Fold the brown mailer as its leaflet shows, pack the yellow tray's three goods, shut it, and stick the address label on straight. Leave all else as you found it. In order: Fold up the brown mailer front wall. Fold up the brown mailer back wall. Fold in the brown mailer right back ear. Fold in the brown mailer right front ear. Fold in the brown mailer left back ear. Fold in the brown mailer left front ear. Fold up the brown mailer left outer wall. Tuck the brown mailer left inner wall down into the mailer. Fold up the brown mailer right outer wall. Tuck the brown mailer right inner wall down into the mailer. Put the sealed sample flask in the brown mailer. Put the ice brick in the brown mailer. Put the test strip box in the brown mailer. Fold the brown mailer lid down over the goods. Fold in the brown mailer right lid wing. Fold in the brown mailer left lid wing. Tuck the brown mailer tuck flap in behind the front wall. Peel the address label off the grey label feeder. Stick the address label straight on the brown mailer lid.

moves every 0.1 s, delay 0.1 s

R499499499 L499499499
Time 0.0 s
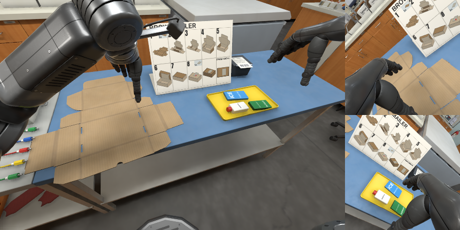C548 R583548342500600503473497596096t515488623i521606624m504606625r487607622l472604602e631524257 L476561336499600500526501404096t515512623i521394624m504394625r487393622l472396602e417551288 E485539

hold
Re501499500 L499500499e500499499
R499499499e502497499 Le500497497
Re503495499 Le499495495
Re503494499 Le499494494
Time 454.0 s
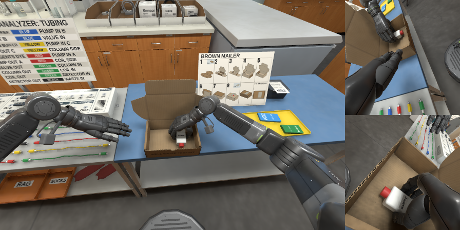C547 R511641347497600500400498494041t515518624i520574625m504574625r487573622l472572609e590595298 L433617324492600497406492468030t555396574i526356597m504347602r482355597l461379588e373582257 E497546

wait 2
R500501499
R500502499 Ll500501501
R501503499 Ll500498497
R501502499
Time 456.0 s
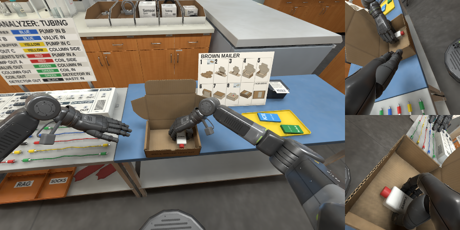C547 R511643346497600500400498494048t515515624i520578626m504578625r487577622l472575609e590596297 L433617324492600497406492468030t555396574i526356597m504347602r482355597l461380588e373582257 E497546

Rt500496500l501506500
Ri501501500l500504500
R500493499
R500484499
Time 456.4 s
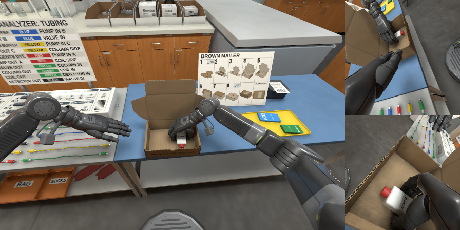C547 R511643346497600500400497494059t515510624i521584626m504583625r487584622l473584610e590596297 L433617324492600497406492468030t555396574i526356597m504347602r482355597l461380588e373582257 E497546

R501472500
R502462500
R505454498
R509451495
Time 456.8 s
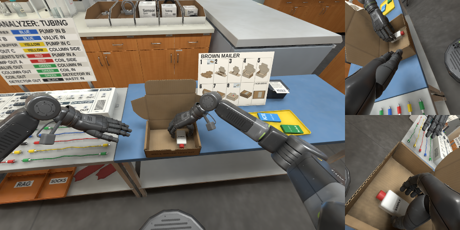C547 R511631347497600501400497494059t515510624i521584626m504583625r487584622l472586610e592591300 L433617324492600497406492468030t555396574i526356597m504347602r482355597l461379588e373582257 E497546

R518460493500504500500
R529474492500510500500
R540487491499515500500e538491478
R546493491499516500500e541490472
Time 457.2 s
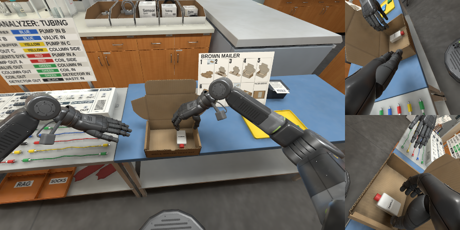C547 R519618344498600501400498502059t515510624i521584626m504583625r487584622l472586610e602586296 L433617324492600497406492468030t555396574i526356597m504347602r482355597l461379588e374582257 E497546

R549496492500515500500
R549497494500514500500
R549498497500514500500
R549498499500514500500
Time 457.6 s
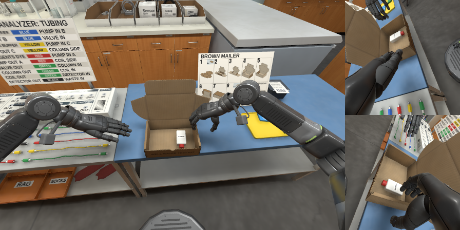C547 R535617342498600501402497520059t515510624i521584626m504583625r487584622l472586610e613583287 L433617324492600498406492468030t555396574i526356597m504347602r482355597l461379588e373582257 E497546

R548498500500514500500m500501500l500501500
R544499500500516500500
R541500502500517500500t500499500i500501500m500502500r500501500
R538502505500518500500 Ll500501501
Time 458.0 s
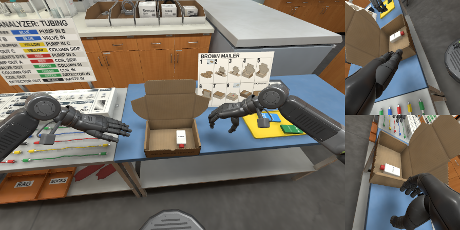C547 R556616342498600502410497543060t515510624i521584626m504584625r487584622l472587610e626576272 L433617324492600498406492468030t555396574i526356597m504347602r482355597l461379588e373582257 E497546

R537502508500518500500t500498500i500502500m500502500r501502500l500501500 Ll500498497
R535502510500518500500
R535502512500518500500t500498500i500502500r500502500l500502500
R534503513500518500500
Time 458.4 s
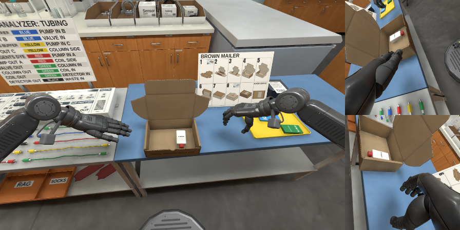C547 R570617346498600502423497563063t515508624i521585626m504586625r488586622l472588609e630572265 L433617324492600498406492468030t555396574i526356597m504347602r482355597l461380588e373582257 E497546

R535502514500519499500t500498500i500502500m500502501r500502500
R535502515500518499500t500499500
R535502515500518500500t500498500m500502500l500502499 Ll499498497
R534504515500518500500t500499500
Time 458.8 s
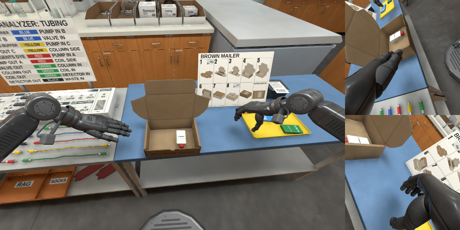C547 R584619351499600502441497581066t515506625i521587626m504588626r488588622l472588610e632569262 L433617324492600498406492468030t555396574i526356597m504347602r482355597l461379588e373582258 E497546

R535505515500518500500t500499500i500501500r500501500
R536505516500518499500t500499500
R538504519500517499500
R539504522500515499500e497502508
